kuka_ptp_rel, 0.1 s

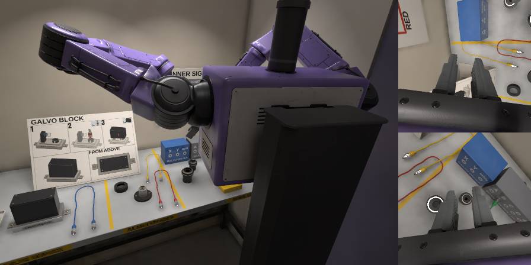R joints 131 -12 46 107 58 34 61, 455 115 222, 50 31 -81, 83 -42 36, 25. L joints 135 59 45 123 67 65 -52, 513 217 317, 46 -10 -88, -88 9 -47, 25. Torso joints 839. Base. Camera -431 308 627, 88 -23 -41, -23 -97 5

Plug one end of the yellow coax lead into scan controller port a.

R: PTP_REL {A1 0.07, A2 0.15, A3 0.10, A4 0.49, A5 -0.76, A6 0.26, A7 0.64}
R: GRIP(35.3)
L: PTP_REL {A1 0.12, A2 0.03, A3 -0.03, A4 0.21, A5 -0.18, A6 0.10, A7 0.15}
L: GRIP(35.3)
SET_base({forward 10.7, left 0.2, turn_left 2.54})
